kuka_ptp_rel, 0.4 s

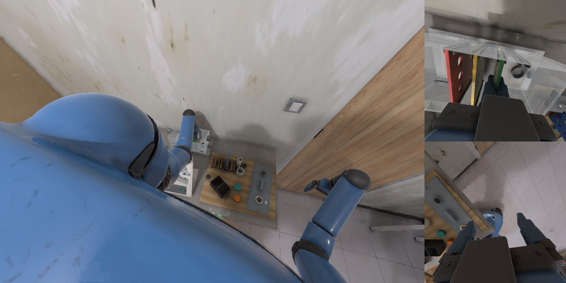R joints 4 20 92 0 -112 -4, 547 -251 216, 0 0 -100, 0 -100 0, 94. L joints 38 29 57 0 -86 -13, 490 537 101, 0 0 -100, 42 -91 0, 9. Torso joints 840. Base. Head 38 55. Camera 87 45 936, 45 35 -82, 62 -79 0

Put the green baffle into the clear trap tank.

R: PTP_REL {A1 -0.11, A2 0.10, A3 -0.17, A4 -0.05, A5 0.04, A6 0.09}
L: PTP_REL {A1 0.01, A2 0.52, A3 -2.34, A4 0.01, A5 1.76, A6 -0.01}
L: GRIP(0.0)
